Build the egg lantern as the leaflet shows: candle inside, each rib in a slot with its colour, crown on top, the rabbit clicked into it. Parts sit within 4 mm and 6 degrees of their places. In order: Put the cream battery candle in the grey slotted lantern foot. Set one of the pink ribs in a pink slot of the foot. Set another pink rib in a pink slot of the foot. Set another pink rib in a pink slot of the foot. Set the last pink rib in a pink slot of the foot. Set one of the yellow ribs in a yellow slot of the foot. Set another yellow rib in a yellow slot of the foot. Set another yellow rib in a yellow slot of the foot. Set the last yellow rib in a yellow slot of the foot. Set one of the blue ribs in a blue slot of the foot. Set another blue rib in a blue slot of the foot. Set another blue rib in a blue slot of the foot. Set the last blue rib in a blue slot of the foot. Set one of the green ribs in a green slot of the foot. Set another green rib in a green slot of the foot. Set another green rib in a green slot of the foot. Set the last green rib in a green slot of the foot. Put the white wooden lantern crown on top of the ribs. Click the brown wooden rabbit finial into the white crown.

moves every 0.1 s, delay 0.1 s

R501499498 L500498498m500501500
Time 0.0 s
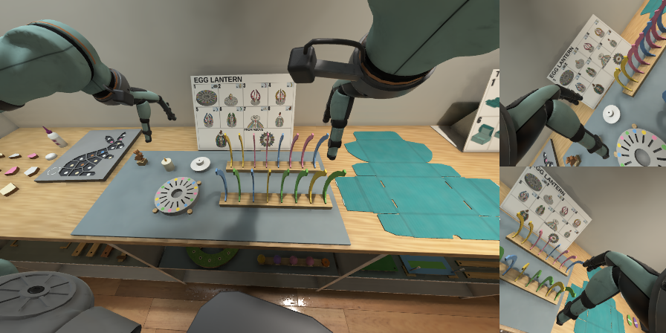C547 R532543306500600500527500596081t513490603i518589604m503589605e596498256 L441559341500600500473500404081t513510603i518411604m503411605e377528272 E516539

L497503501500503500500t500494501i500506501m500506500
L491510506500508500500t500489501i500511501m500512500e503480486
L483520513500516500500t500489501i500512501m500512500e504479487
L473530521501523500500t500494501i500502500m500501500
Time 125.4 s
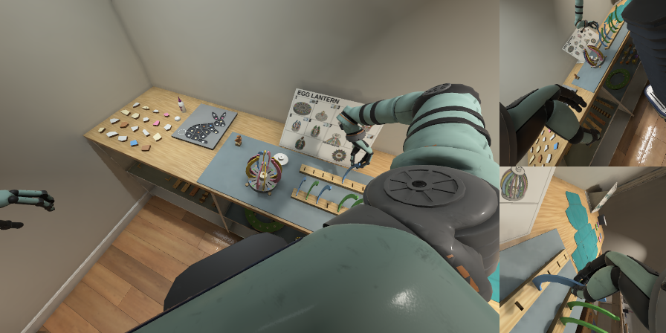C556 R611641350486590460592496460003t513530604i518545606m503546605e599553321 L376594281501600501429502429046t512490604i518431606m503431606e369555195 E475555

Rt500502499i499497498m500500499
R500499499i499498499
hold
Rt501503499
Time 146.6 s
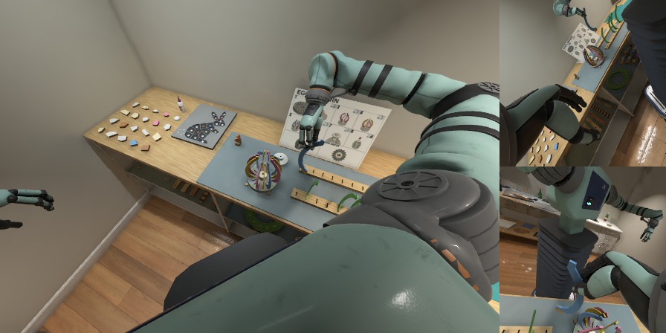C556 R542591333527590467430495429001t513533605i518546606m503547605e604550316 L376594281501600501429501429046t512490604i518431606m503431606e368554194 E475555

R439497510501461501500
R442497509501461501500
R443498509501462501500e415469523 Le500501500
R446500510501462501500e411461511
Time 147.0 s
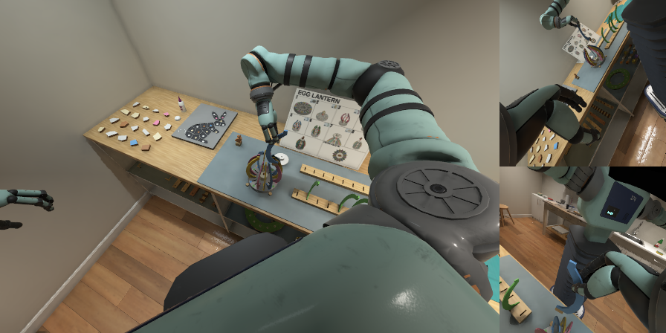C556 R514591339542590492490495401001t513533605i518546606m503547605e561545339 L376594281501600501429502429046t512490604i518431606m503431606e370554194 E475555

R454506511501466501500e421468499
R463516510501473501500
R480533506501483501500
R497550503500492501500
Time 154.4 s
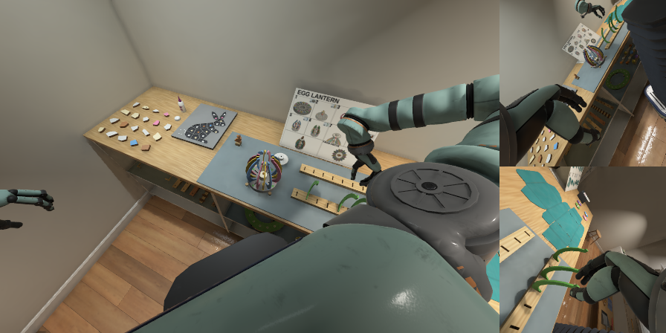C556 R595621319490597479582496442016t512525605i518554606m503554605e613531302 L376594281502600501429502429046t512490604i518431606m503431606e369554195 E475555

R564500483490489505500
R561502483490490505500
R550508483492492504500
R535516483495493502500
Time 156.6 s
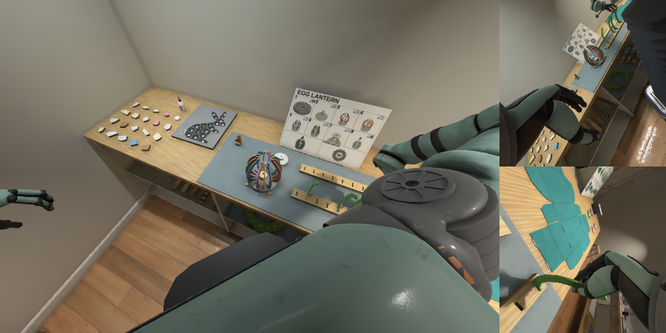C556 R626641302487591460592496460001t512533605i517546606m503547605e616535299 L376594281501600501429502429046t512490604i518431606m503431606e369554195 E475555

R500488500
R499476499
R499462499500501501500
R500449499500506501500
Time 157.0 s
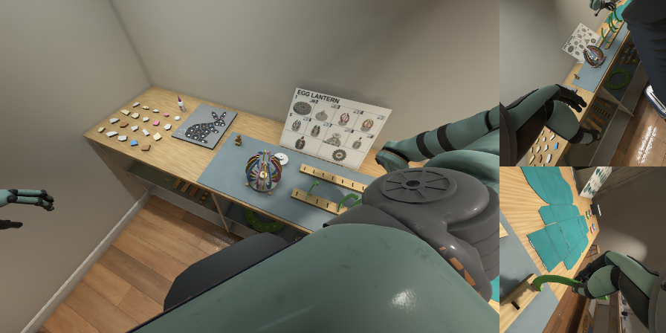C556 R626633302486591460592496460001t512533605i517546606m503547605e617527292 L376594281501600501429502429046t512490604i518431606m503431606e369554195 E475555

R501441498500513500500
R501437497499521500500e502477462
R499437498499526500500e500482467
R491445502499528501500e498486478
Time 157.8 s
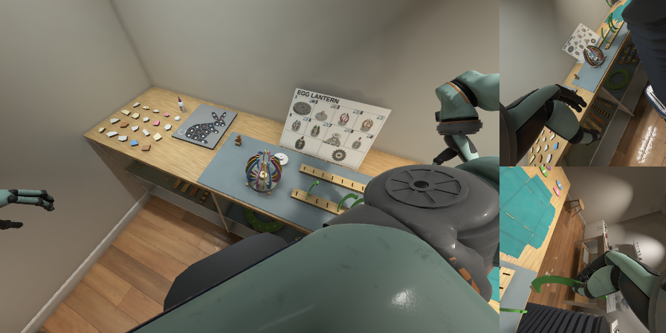C556 R616592305466591476551497414001t512533605i517546606m503547605e617515274 L376594281501600501429502429046t512490604i518431606m503431606e369554195 E475555

R440498520499528501500
R439499520499528501500
R439498520500528501500
R438498519500528501500
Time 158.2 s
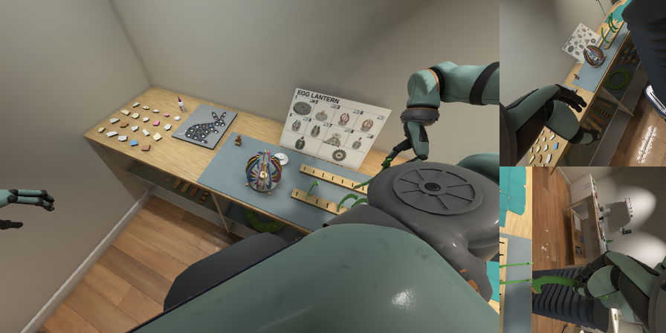C556 R590592315459591491513496401001t512533605i517546606m503547605e619520279 L376594281501600501429502429046t512490604i518431606m503431606e369554195 E475555

R438498519500528501500
R438498519501529501500t500503499
R438498520501529501500
R438498520501529502500
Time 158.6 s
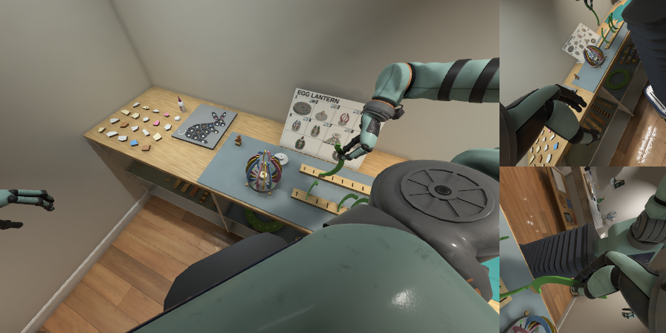C556 R563592324460591509471497404001t512533605i517546606m503547605e618523287 L376594281501600501429502429046t512490604i518431606m503431606e369554195 E475555

R440500519501528502500
R447507517500524501500
R457517513500519502500
R474534509501512502500
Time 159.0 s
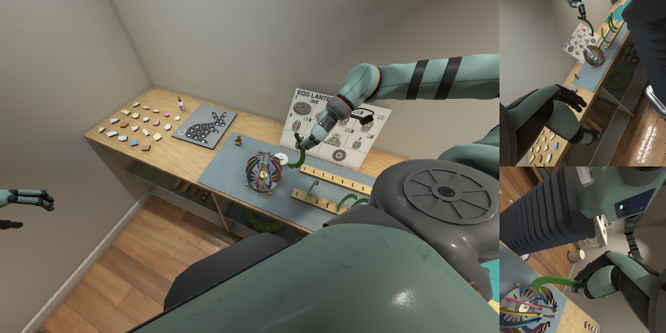C556 R537594334467591524436497423001t512532605i517546606m503547605e614525298 L376594281501600501429502429046t512490604i518431606m503431606e369554195 E475555

R488549505e486513527
R495555503501502501500
R498555502
R499549501
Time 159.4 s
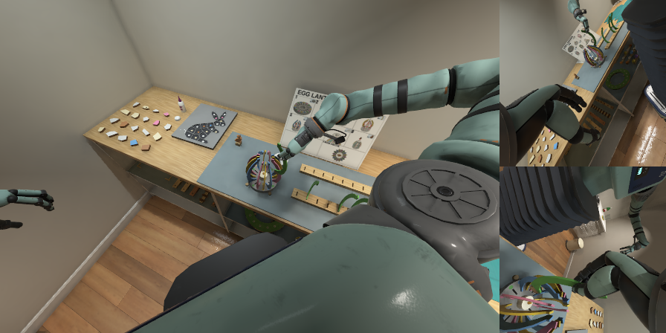C556 R529613337468591527428496430001t512532605i517546606m503547605e608531310 L376594281502600501429502429046t512490604i518431606m503431606e369554195 E475555

R499540500
R500526499
R500514499
R500506499
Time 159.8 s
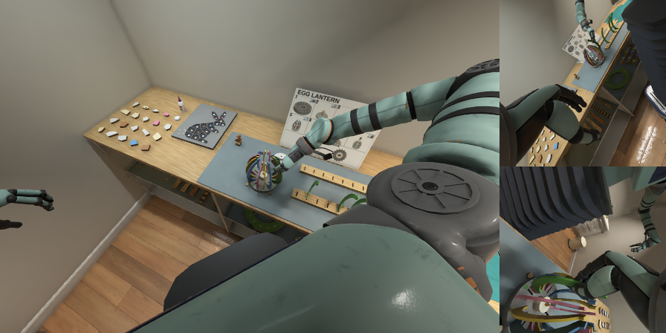C556 R529631337468591528428496431001t512532605i517546606m503547605e603541317 L376594281501600501429502429046t512490604i518431606m503431606e369554194 E475555

hold
hold
hold
R498500502499502500500
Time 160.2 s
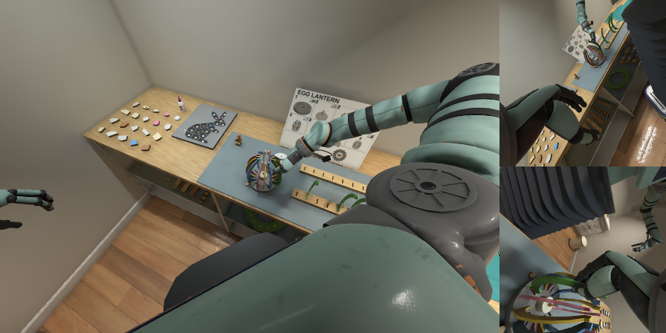C556 R529633338468591528428496431001t512532605i517546606m503547605e603542318 L376594281501600501429502429046t512490604i518431606m503431606e369554195 E475555

R496502505498503500500
R495502505498503500500
R495502505498503500500
R496501503499502500500
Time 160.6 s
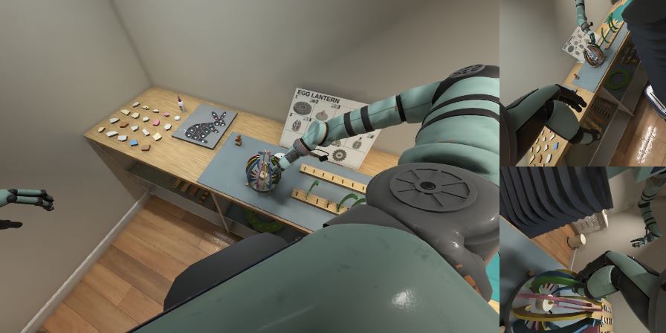C556 R527634340469591527425494434001t512532605i517546606m503547605e601544319 L376594281502600501429502429046t512490604i518431606m503431606e369554195 E475555

R498500502500502500500
R500500501
R501500499
R501500499
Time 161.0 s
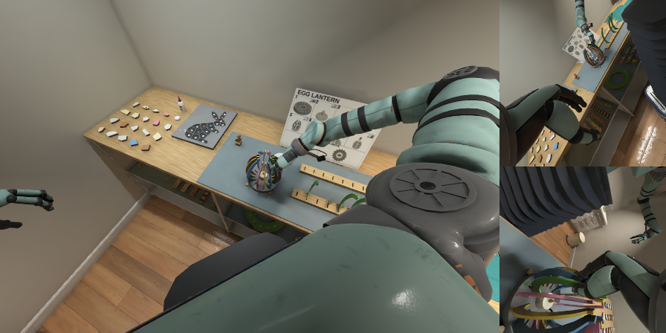C556 R526635341470592527424494436001t512532605i517546606m503547605e600545320 L376594281502600501429502429046t512490604i518431606m503431606e369554195 E475555

hold
R500499499
R500499499
hold
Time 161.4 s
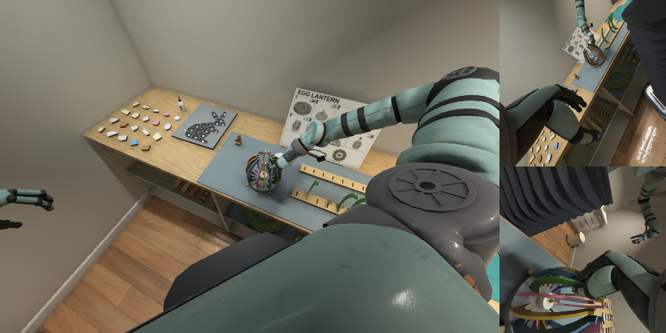C556 R526635341470592527424494436001t512532605i517546606m503547605e600545321 L376594281501600501429502429046t512490604i518431606m503431606e369554195 E475555

hold
R500499498
R500499497
R500500498
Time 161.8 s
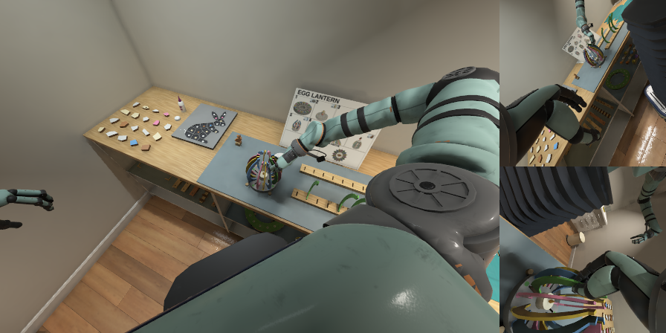C556 R526635341470592527424494436001t512532605i517546606m503547605e600545321 L376594281502600501429502429046t512490604i518431606m503431606e369554195 E475555

R501501499
R501503499
R501503499
R501501499
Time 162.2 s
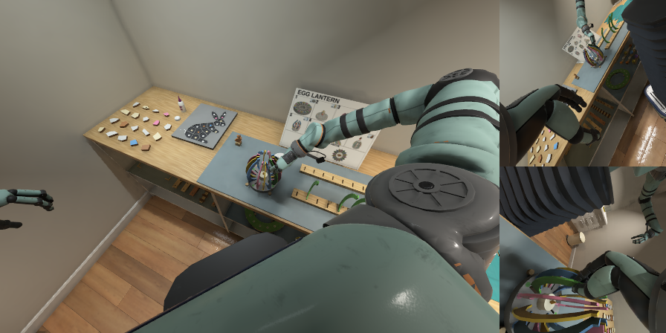C556 R526637340470592527424494436001t512532605i517546606m503547605e600546321 L376594281501600501429502429046t512490604i518431606m503431606e369554195 E475555

hold
R500499499
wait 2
R501502500
R501505500t500503499m500499500
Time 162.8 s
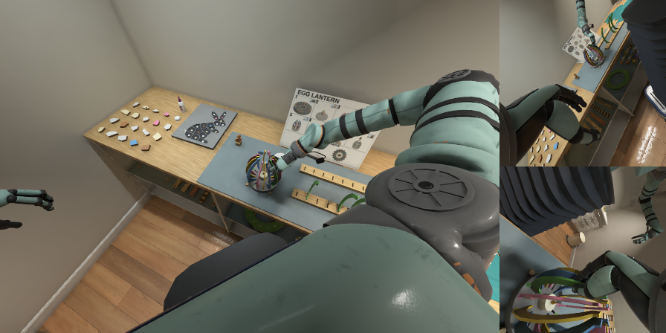C556 R526637340470592527424494436001t512532605i517546606m503547605e600546321 L376594281501600501429502429046t512490604i518431606m503431606e369554195 E475555

R501505499t500501500i500499500
R501504499t500499500i500501500m500501500
R500503499t500499500i500502500m500502500
Rt500498500i500503500m500504500
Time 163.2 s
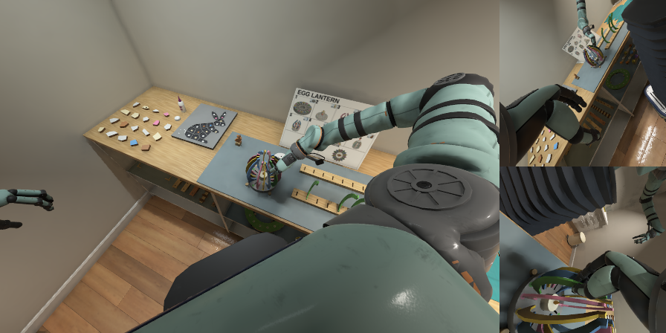C556 R526640341470592527424494436002t512531605i517546606m503546605e599548321 L376594281501600501429502429046t512490604i518431606m503431606e369554195 E475555

Rt500498500i500503500m500505501
R500498500t500498500i500503500m500505501
R501495499m500506502
R502490497i500501500m499506501
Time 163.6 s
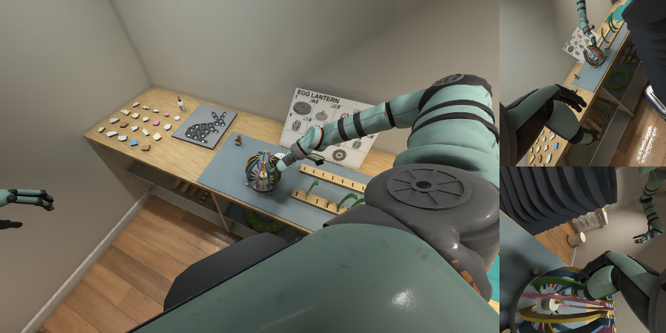C556 R526640341470592527424494436006t512529605i517549606m503548604e599548321 L376594281501600501429502429046t512490604i518431606m503431606e369554195 E475555

R506480493
R512469489499500500500t501498500i500503500m500502500
R519463487498502499500t501496500i500504500
R528464485496506497500
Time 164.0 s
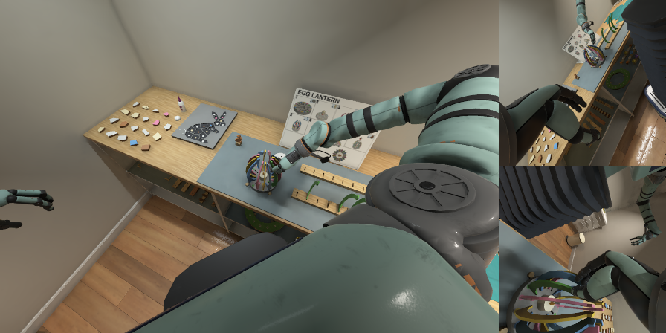C556 R530630337470592526423494436012t512528605i517551606m503554605e606538314 L376594281502600501429502429046t512490604i518431606m503431606e370554194 E475555

R540475485491513494500
R551488487487520492500
R558495488484523492500
R561498488482524492500
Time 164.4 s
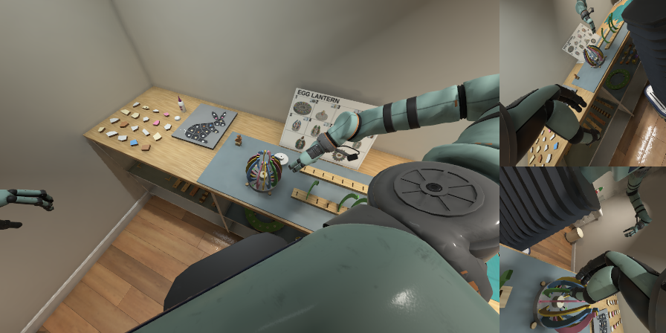C556 R546621332482596520412494453016t513525605i517554606m503554605e613530302 L376594281502600501429502429046t512490604i518431606m503431606e369554195 E475555

R562499488481525493500
R562500488480525495500
R563500488480525497500
R563500489480525499500
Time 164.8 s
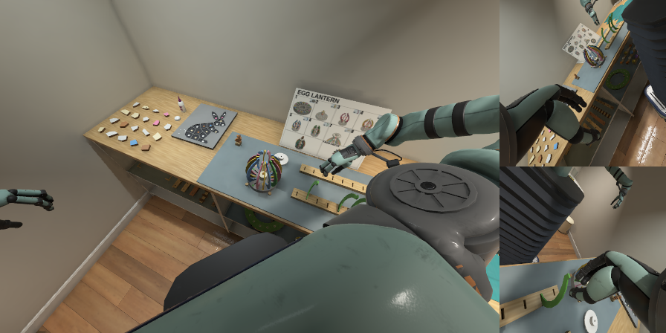C556 R573621326494600496401494490016t513525605i517554606m503554605e618525289 L376594281502600501429502429046t512490604i518431606m503431606e369554195 E475555

R563500489480525501500
R561502488481524503500
R549509487485520503500
R532517487490514502500
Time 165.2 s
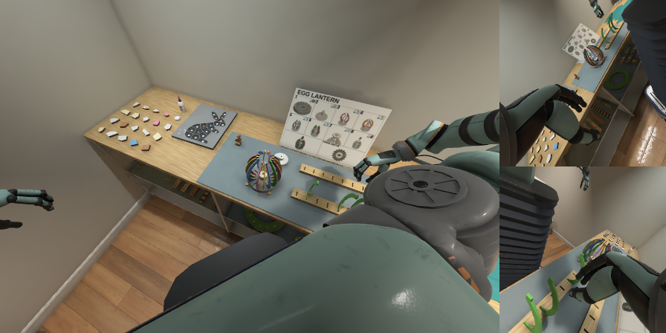C556 R600621320486594470405495529016t513525605i517554606m503554605e618525287 L376594281502600501429502429046t512490604i518431606m503431606e369554195 E475555

R513527485495508501500
R499532485498503500500
R494529487
R494522490t500505500i500496500m500497500
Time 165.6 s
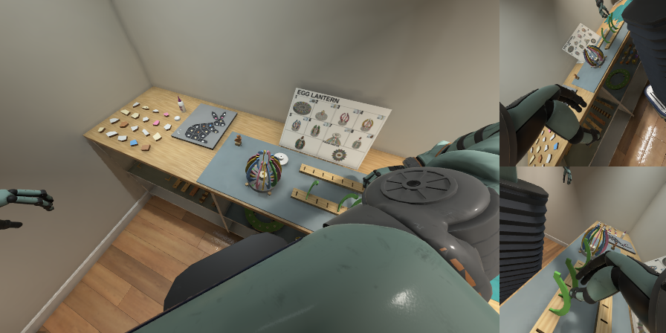C556 R607633313478590463410495543016t513525605i517554606m503554605e617532295 L376594281501600501429502429046t512490604i518431606m503431606e369554195 E475555

R496513493t500507500i500493500m500495500
R499506496t500507500m500495500
R499502498t500507500i500493500m500494500
R499500498t500506500i500493500m500494500
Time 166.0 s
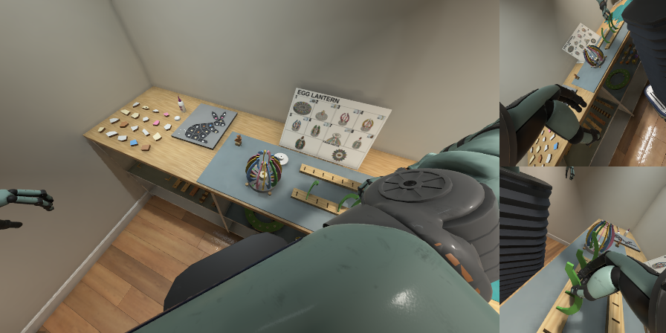C556 R605640310478590463410496543006t513530605i517548606m503550605e616537298 L376594281501600501429502429046t512490604i518431606m503431606e369554195 E475555

R500499499t500505499m500494500
Rm500499499
Rt500505498
hold
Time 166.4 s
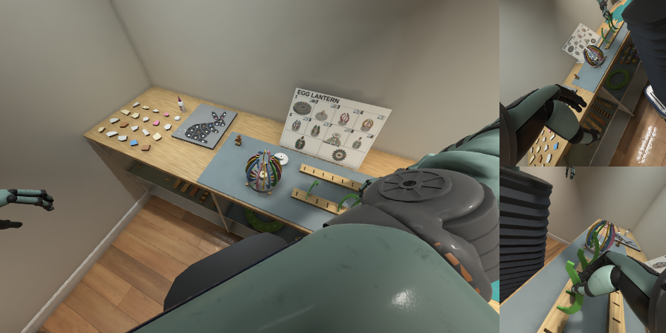C556 R605640310479591463410496543000t513532606i518544606m503545606e616537299 L376594281501600501429502429046t512490604i518431606m503431606e369554195 E475555

hold
R500495499
R500489499
R499476500
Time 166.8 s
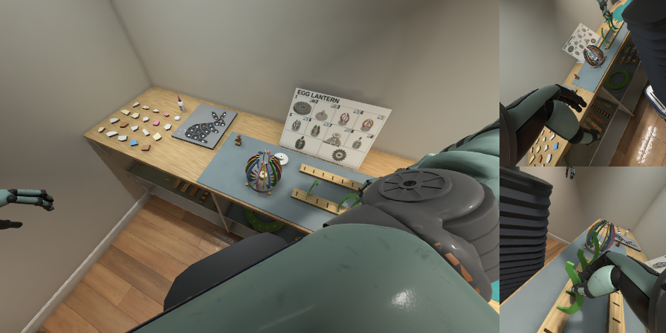C556 R605640310479591463410496543001t512531605i518544606m503546605e616536298 L376594281501600501429502429046t512490604i518431606m503431606e369554195 E475555

R499463499500499500500
R499451499500494500500
R499443499500488501500e500468470
R499438500499481501500
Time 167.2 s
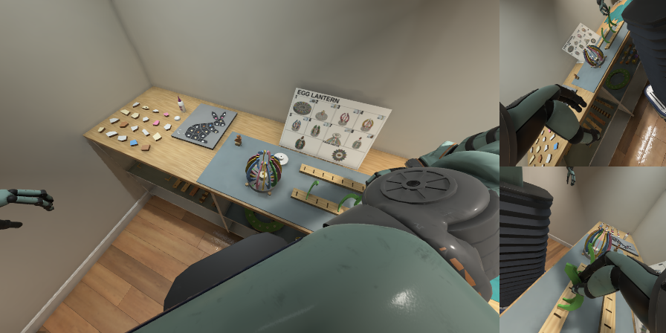C556 R605625310481591463408497539001t512532605i518544606m503547605e618525287 L376594281501600501429502429046t512490604i518431606m503431606e369554195 E475555

R497438500499475501500
R490445502499471501500t502506498m500498499
R481454505498469500500
R465470510498467500500
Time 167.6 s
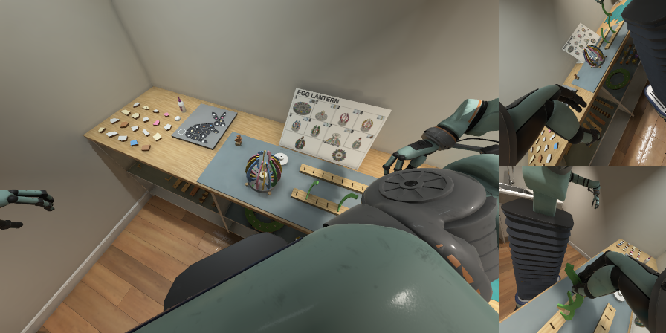C556 R603599311495591459400496505001t512532605i518544606m503547605e616514278 L376594281501600501429502429046t512490604i518431606m503431606e369554195 E475555

R449486513499464501500
R441495514499463501500
R438498515499463501500
R437499515500463501500
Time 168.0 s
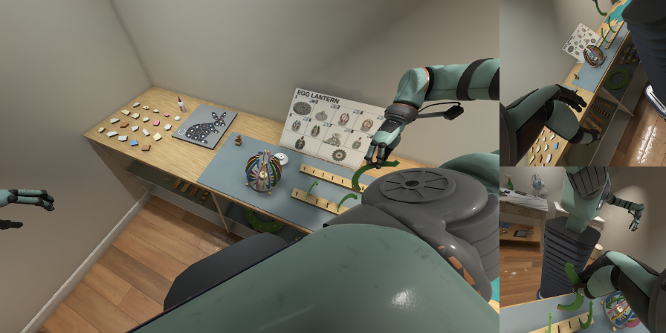C556 R584591316518590461412497452001t513532605i518544606m503546605e616519287 L376594281501600501429502429046t512490604i518431606m503431606e369554195 E475555

R438499514500464501500
R439498513500464501500e463536563
R439498512500464501500
R438498512500463500500
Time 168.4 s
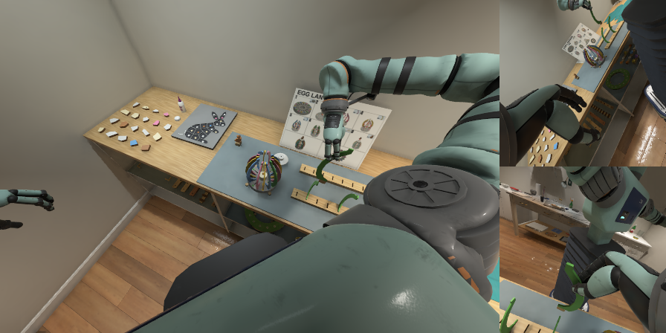C556 R557591323536590476452496412001t513532605i518544606m503546605e606536313 L376594281501600501429501429046t512490604i518431606m503431606e369554195 E475555

R439499511500463500500
R439499511500464501500
R440499511500464501500
R442499511501463501500
